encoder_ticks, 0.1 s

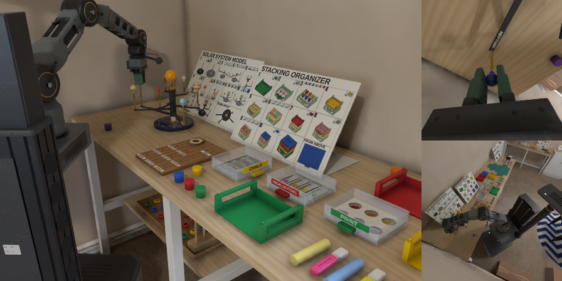R joints 20 45 71 0 63 72, 590 -196 919, 0 0 -100, -100 4 0, 19. Torso joints 469. Base. Camera -1048 -607 1285, 93 6 -37, 5 -100 -2
2279,2566,2860,2048,2765,2869,19,469,0,0,2048

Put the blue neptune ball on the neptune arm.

2279,2569,2863,2048,2759,2869,15,469,0,0,2048
